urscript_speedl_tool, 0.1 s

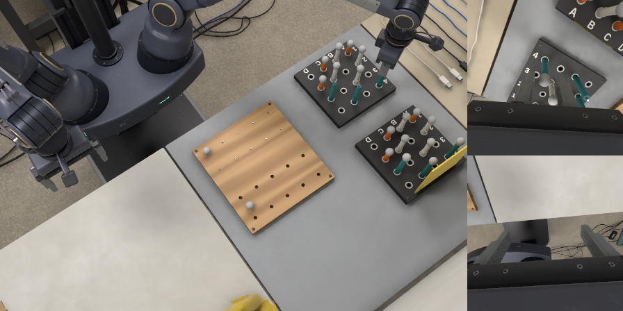R -381 1003 411, 0 100 0, -83 0 -56, 110. L 340 1147 746, 0 100 1, -51 0 -86, 32. Base. Camera 2063, -4 92 40, 100 5 0

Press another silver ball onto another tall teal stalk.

speedl(in_tool([0.000, 0.000, 0.000, 0.00, 0.00, 0.00]), a=5) # right
rq_move(0) # right
speedl(in_tool([-0.001, -0.006, -0.013, 0.00, 0.00, 0.00]), a=5) # left
rq_move(181) # left
set_base([0.000, 0.000, 0.00])
